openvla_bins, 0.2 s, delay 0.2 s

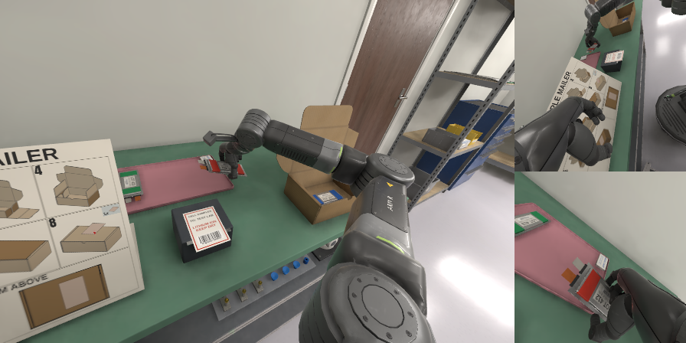R -97 3 672, -15 82 55, -46 -55 70, 27, tips 15 18 113, 16 75 114, 6 45 63, -10 43 56, -22 42 50. L -365 108 105, -18 90 40, -27 34 -90, 41, tips 15 -19 124, 24 -75 125, 7 -75 125, -10 -40 66, -21 -39 59. Base. Head -58 28. Camera 462, 14 -83 -55

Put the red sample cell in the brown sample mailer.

155 134 103 128 128 128 31 128 128 128 128 128 127 128 128 128 128 128 128 128 128 128 128 128 128 128 128 128 110 128 128 128 128 128 128 128 128 128 128 128 128 128 128 128 128 128 128 128 128
